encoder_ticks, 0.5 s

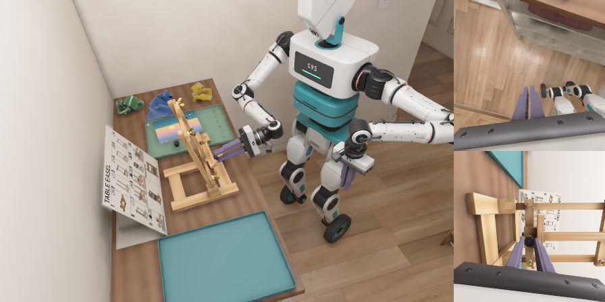R joints 56 8 -83 92 -21 -100 8, 610 -52 130, 92 -31 -22, 16 -21 96, 26. L joints 85 86 -83 127 91 -92 45, 331 366 109, 0 0 -100, 5 -100 0, 6. Torso joints 384. Base. Camera 1069 767 1042, -38 -62 -69, -80 59 -9
2683,2141,1105,3094,1808,911,2144,26,3019,3024,1100,3495,3083,1003,2555,6,384,0,0,2048

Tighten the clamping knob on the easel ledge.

2593,2121,1205,3093,1701,953,2506,24,3020,3024,1102,3495,3084,1001,2555,8,383,0,0,2048
